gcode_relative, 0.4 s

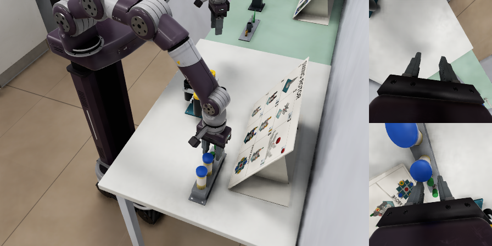R 556 -192 91, 0 1 -100, -100 -2 0, 36. L 272 331 183, 0 0 -100, -73 68 0, 47. Base. Camera 858 -773 920, -39 56 -73, 84 55 -3

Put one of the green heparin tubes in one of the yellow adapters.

T1 G91 G1 X-0.3 Y0.7 Z-9.1 A-0.2 B-0.2 C-0.1 S9.1
